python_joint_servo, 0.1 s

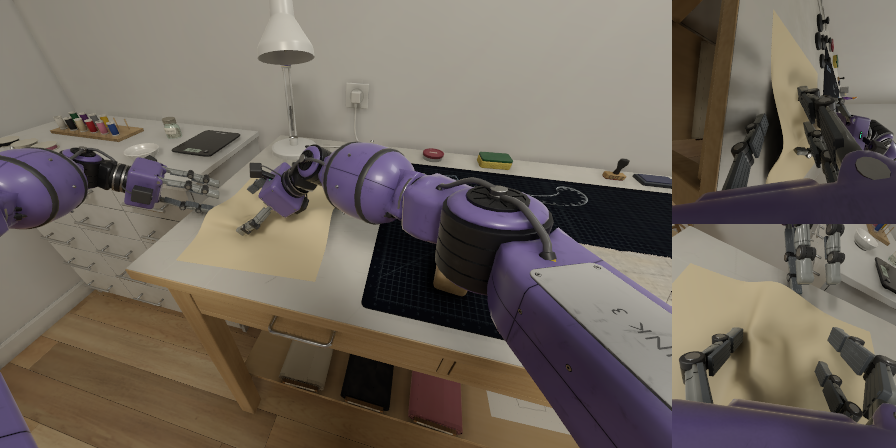R joints 114 11 -80 42 -56 41 -62, 672 372 23, 5 77 -64, 98 8 17, 111. L joints 68 82 -50 42 -19 77 -8, 676 495 43, 48 -74 -47, 26 -39 88, 51. Torso joints 394. Camera 196 22 429, 75 21 -63, 26 -96 0
right.servo_j([1.995, 0.185, -1.403, 0.739, -0.969, 0.714, -1.085])
right.gripper.move(0.111)
left.servo_j([1.192, 1.436, -0.876, 0.733, -0.336, 1.336, -0.135])
left.gripper.move(0.051)
torso.move(0.394)

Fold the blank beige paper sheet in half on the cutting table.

right.servo_j([1.988, 0.173, -1.398, 0.719, -0.963, 0.727, -1.098])
right.gripper.move(0.110)
left.servo_j([1.196, 1.432, -0.877, 0.725, -0.338, 1.341, -0.135])
